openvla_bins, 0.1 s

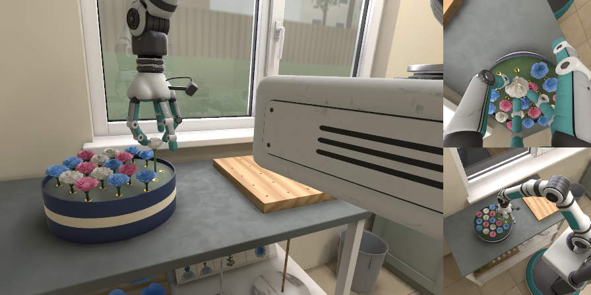R -162 -24 613, -3 96 28, -94 7 -35, 38, tips 0 -27 146, 92 -30 143, 17 22 146, -16 21 146, -94 -31 143. Base. Camera 347, 3 -96 -28

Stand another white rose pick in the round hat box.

127 129 128 129 127 129 38 128 128 128 127 128 128 128 128 128 128 128 128 129 128 128 128 128 128
